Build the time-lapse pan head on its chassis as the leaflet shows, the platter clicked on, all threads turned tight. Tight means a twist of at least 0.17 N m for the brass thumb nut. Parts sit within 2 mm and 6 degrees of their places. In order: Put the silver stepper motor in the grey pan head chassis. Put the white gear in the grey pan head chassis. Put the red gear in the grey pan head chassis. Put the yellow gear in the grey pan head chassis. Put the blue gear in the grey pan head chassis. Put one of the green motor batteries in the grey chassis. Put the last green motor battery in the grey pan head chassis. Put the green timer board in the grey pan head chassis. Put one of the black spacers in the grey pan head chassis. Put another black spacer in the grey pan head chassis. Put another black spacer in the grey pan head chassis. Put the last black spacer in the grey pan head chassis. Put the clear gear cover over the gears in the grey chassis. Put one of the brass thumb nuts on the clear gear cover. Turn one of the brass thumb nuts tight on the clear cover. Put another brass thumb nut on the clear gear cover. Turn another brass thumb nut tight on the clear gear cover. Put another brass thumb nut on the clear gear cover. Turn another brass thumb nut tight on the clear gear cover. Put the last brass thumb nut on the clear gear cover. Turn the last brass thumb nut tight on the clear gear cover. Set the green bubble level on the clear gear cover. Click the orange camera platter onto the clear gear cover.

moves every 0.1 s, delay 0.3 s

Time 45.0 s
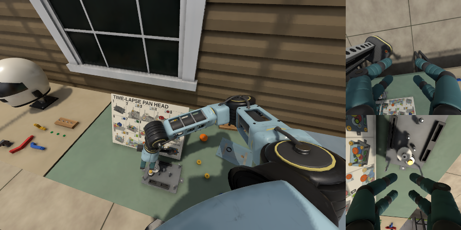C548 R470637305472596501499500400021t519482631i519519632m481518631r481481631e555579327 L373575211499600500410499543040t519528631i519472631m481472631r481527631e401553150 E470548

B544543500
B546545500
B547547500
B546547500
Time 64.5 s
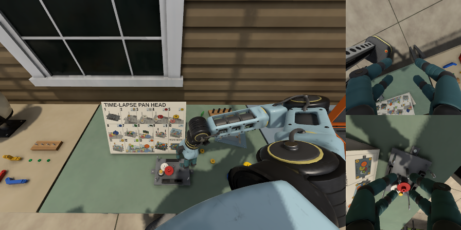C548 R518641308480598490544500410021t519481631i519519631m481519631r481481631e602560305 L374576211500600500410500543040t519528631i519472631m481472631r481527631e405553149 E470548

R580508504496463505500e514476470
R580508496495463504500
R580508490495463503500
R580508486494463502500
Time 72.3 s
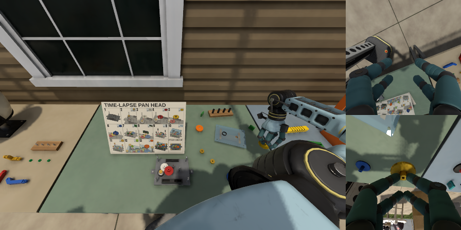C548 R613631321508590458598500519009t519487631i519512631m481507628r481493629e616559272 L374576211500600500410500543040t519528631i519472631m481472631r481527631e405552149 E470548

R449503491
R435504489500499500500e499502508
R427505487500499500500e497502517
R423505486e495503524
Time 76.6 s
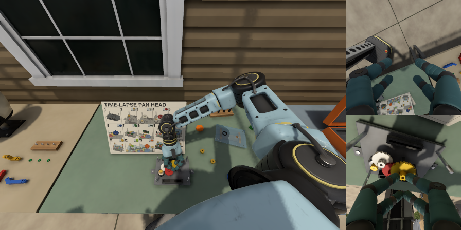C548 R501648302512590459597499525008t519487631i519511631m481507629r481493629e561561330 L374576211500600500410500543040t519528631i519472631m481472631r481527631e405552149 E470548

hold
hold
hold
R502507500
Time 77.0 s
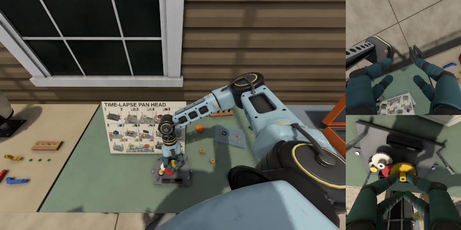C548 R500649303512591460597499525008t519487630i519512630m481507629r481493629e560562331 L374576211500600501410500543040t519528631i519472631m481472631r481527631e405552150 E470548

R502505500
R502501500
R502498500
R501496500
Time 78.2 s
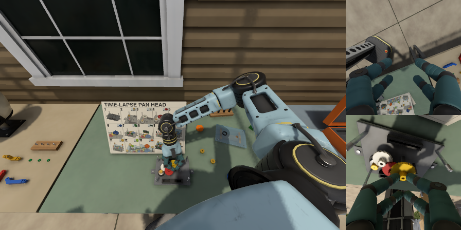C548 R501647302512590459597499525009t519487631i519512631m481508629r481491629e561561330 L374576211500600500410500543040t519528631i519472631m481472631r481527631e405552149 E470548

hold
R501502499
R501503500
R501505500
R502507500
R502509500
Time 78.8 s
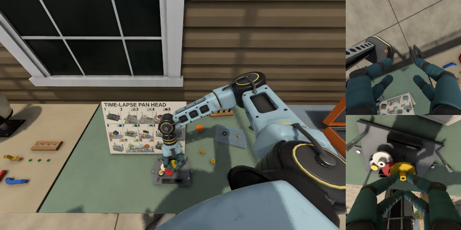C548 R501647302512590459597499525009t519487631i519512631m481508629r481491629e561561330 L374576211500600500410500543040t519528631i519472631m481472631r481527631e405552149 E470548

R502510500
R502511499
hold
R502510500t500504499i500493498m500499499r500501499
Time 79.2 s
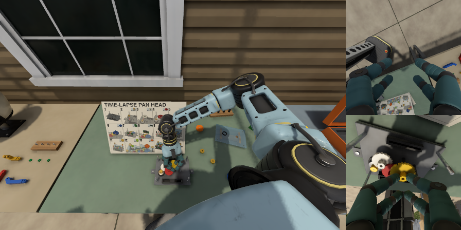C548 R501648303512591459597499525009t518487630i519512630m481508629r481491629e561562331 L374576211500600501410500543040t519528631i519472631m481472631r481527631e405552149 E470548

R502510500i500492498m500498499r500502499
Rt500505499i500491498m500497499r500503499
hold
hold
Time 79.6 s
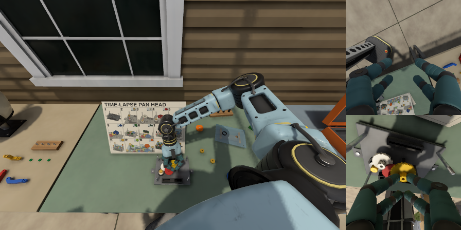C548 R500649303512591460597499525009t518487630i519512630m481508629r481492629e561562331 L374576211500600501410500543040t519528631i519472631m481472631r481527631e405552149 E470548

R502508499
R502506498
R502502498
R502499498
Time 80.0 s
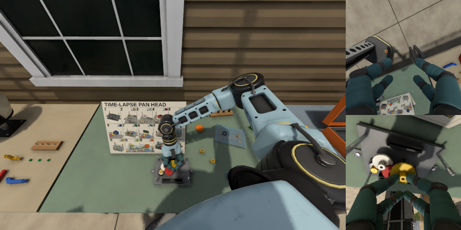C548 R500649303512591460597499525008t518487630i519512630m481507629r481493629e561562331 L374576211500600501410500543040t519528631i519472631m481472631r481527631e405552149 E470548

R502497499
R502496499
hold
Rt500504499i500494498m500501500r500499500
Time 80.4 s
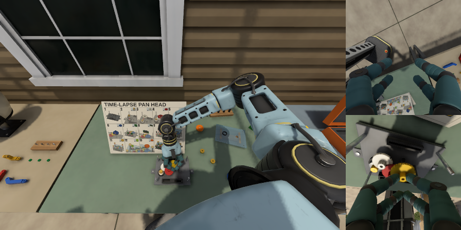C548 R501648302512590459597499525008t518487630i519512631m481507629r481493629e561561330 L374576211500600500410500543040t519528631i519472631m481472631r481527631e405552148 E470548

Rt500503499i500495498m500502500r500498500
Rm500502501r500498501
hold
hold
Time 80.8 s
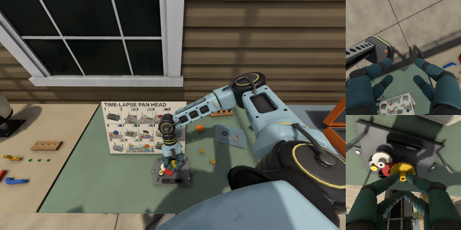C548 R501647302512590459597499525009t518487631i519512631m481508629r481491629e561561330 L374576211500600500410500543040t519528631i519472631m481472631r481527631e405552149 E470548

R501500500
hold
R501501501
R501503501
R501506501
R501508501
R501509500
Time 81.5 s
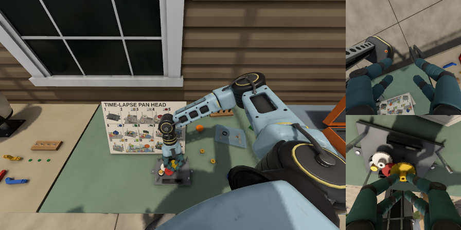C548 R501648302512590459597499525009t518487631i519512631m481509630r481490630e561561330 L374576211500600500410500543040t519528631i519472631m481472631r481527631e405552149 E470548

R501508499
R501506498
Ri501492497
hold
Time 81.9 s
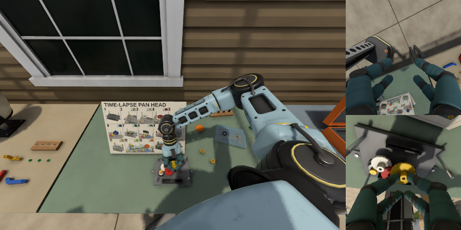C548 R501650303512590459597499525009t518487630i519513631m481509630r481490630e560563329 L374576211500600500410500543040t519528631i519472631m481472631r481527631e405552148 E470548

hold
Rt500502500i501495499
Rt500501500i500498500
Rt500499500i500501500m500501500r500499500
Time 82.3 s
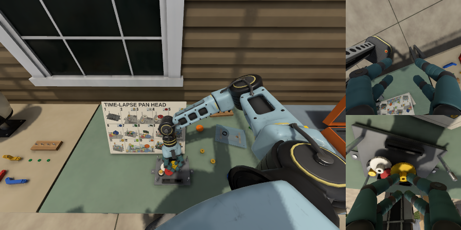C548 R501651303512590459597499525009t518487630i519512631m481509630r481490630e560563330 L374576211500600500410500543040t519528631i519472631m481472631r481527631e405552149 E470548

Rt500497500i500504500m500504500r500496500
Rt500495499i500505499m500505500r500495500
Rt500496500i500504500
hold
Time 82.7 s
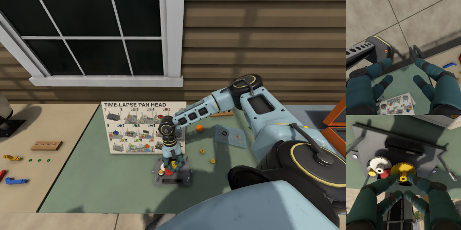C548 R501651303512590459597499525012t518486631i519514631m481510630r481489630e560563330 L374576211500600500410500543040t519528631i519472631m481472631r481527631e405552149 E470548

Rt500501500i500501500
Rt500501500i500501500
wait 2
R501494500
R501487499
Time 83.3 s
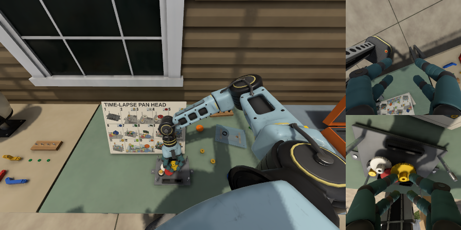C548 R501651303512590459597499525018t518483630i519518631m481514630r481485630e560563330 L374576211500600500410500543040t519528631i519472631m481472631r481527631e405552149 E470548

R504476499t500499500i500501500m500503500r500498500e508487500
R509468498500501500500t500497500i500502500m500505501r500496501e514481499
R521469497500503500500m500505501r500495501e528481495
R534476494500505500500
R551489492500507500500i500501500
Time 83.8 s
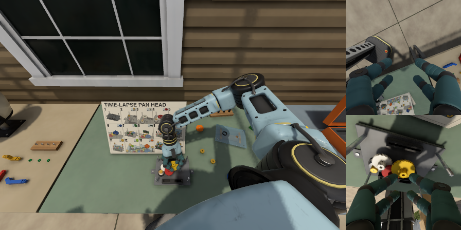C548 R501646302512590459597499525019t518483631i519518631m481515630r481485630e563559329 L374576211500600500410500543040t519528631i519472631m481472631r481527631e406552148 E470548

R564499490500509500500
R573507488499510500500m500501500
R576509486499510500500
R576511486499511500500
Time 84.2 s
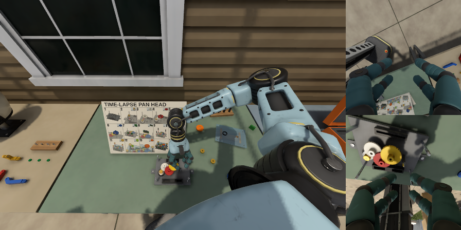C548 R513638301509591459598499519023t518480631i519520631m481519631r481481631e581556323 L374576211500600500410500543040t519528631i519472631m481472631r481527631e406552149 E470548

R576511486500511500500e561499424
R577511486500511499500
R577510487500510499500
R573510488500510499500
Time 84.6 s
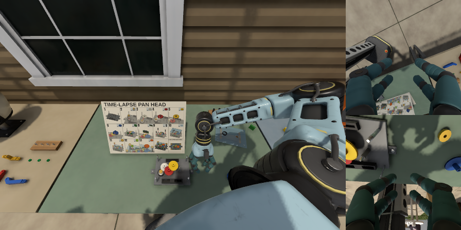C548 R537642297502591458600501507023t518480631i519520631m481520631r481480631e604557302 L374576211500600500410500543040t519528631i519472631m481472631r481527631e405552149 E470548

R567510489500509499500
R553508491500507499500
R539505493500505499500e504492469
R522503496e502497482
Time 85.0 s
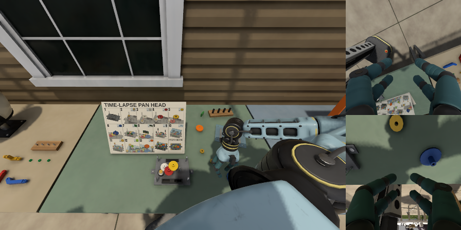C548 R564646293496591458600502493023t518480631i519520631m481520631r481480631e615553277 L374576211500600500410500543040t519528631i519472631m481472631r481527631e405552149 E470548

hold
hold
hold
R501500500
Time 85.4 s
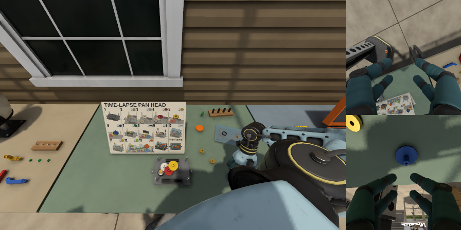C548 R573647291494591458599501488023t518480631i519520631m481520631r481480631e616551268 L374576211500600500410500543040t519528631i519472631m481472631r481527631e405552149 E470548

hold
R500503500
R500510500
R500519500500500499500
R500527499e494500531
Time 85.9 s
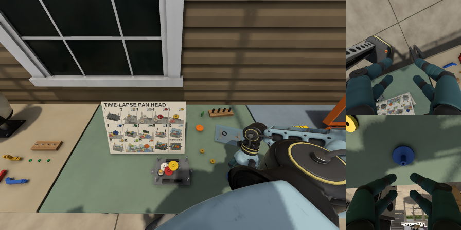C548 R574647291495591458599501489023t518480631i519520631m481520631r481480631e616551268 L374576211500600500410500543040t519528631i519472631m481472631r481527631e405552149 E470548

R500528500e494499533
R499522500e494500527
R499514500e496501516
Re498499508
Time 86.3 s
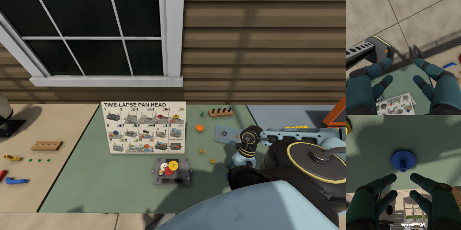C548 R574655291495591458599500489023t518480631i519520631m481520631r481480631e615552277 L374576211500600500410500543040t519528631i519472631m481472631r481527631e405552149 E470548

hold
hold
Rt500504500i500495500m500496500r500504500
hold
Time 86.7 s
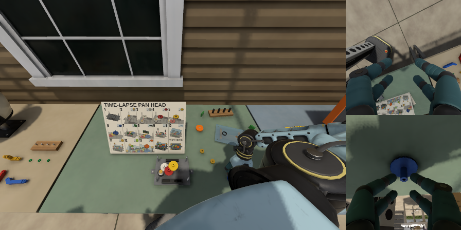C548 R573659291495591458599500489023t518480631i519520631m481520631r481480631e614552281 L374576211500600500410500543040t519528631i519472631m481472631r481527631e405552149 E470548

Ri500495500m500496500r500504500
Rt500504500i500495500m500496500r500504500
Ri500495500m500496500r500504500
Rt500504500m500496500r500504500
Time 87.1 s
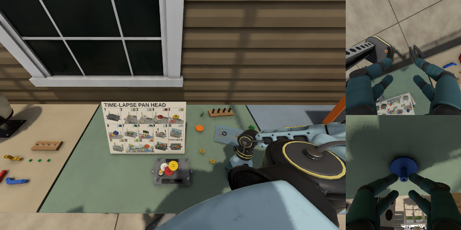C548 R573659291495591458599500489016t518484631i519516631m481516631r481484631e614552281 L374576211500600500410500543040t519528631i519472631m481472631r481527631e405552149 E470548

Rt500501500i500497499m500498499r500502499
Rt500504498i500492496m500494497r500506497
Rt500507497i500487494m500489495r500511495
Rt500508496i500486494m500489495r500511495
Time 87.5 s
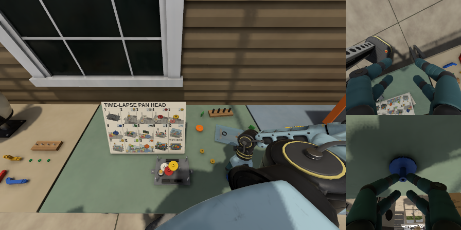C548 R573659291495591458599500489011t518486631i519513631m481512631r481488631e614552281 L374576211500600500410500543040t519528631i519472631m481472631r481527631e405552149 E470548

Rt500509497r500509497
hold
hold
hold
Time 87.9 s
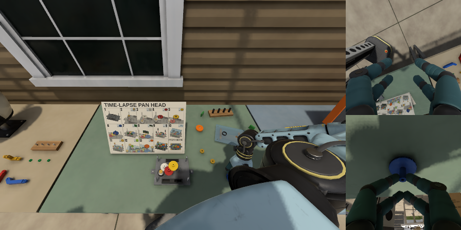C548 R573659291495591458599500489008t518487630i519511630m481506628r481494628e614552281 L374576211500600500410500543040t519528631i519472631m481472631r481527631e405552149 E470548

hold
hold
R499500500
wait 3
R500494500
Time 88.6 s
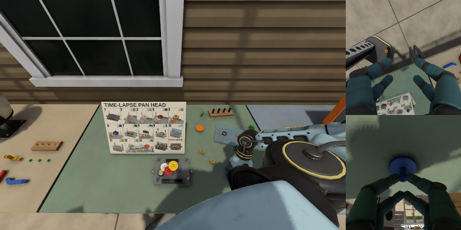C548 R573659291495591458599500489008t518487630i519511630m481506628r481494628e614552281 L374576211500600500410500543040t519528631i519472631m481472631r481527631e405552149 E470548

R500488500
R495479500
R486473501
R471471502
R457474504
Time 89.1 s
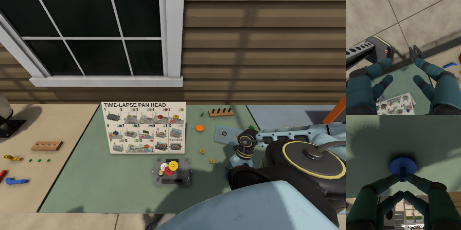C548 R573657291495591458599500488008t518487630i519511630m481506628r481494628e615551279 L374576211500600500410500543040t519528631i519472631m481472631r481527631e405552149 E470548

R444479506
R435484507499501500500
R430486508
R428487507
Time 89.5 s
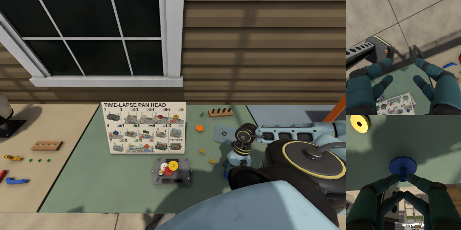C548 R563647292496591459599500488008t518487630i519511630m481506628r481494628e614551282 L374576211500600500410500543040t519528631i519472631m481472631r481527631e405552149 E470548

R428487507500501501500
R428487507
R430488507e450510554
R433491506500501501500e446507549
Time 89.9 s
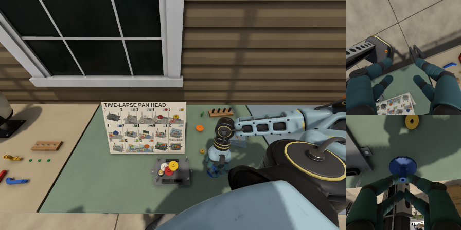C548 R540643295496591458599499488008t518487630i519511630m481506628r481494628e605557301 L374576211500600500410500543040t519528631i519472631m481472631r481527631e405552149 E470548

R443497505
R456503503
R473508502
R487510501
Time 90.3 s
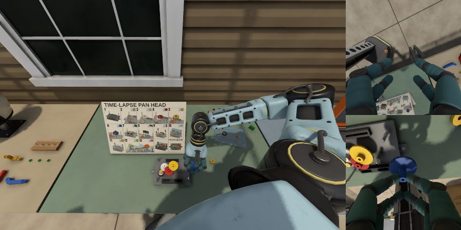C548 R515639297496591458599499487008t518487630i519511630m481506628r481494628e588560318 L374576211500600500410500543040t519528631i519472631m481472631r481527631e405552148 E470548

R496508500
hold
hold
hold
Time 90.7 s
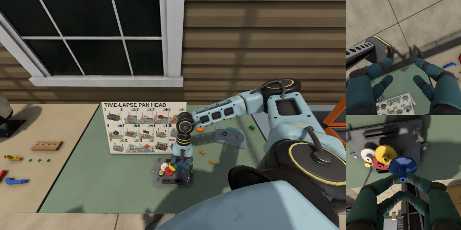C548 R508642298495591458599499487008t518487630i519511630m481506628r481494628e581562323 L374576211500600500410500543040t519528631i519472631m481472631r481527631e406552148 E470548

hold
R500500500
R500501500
R500503500
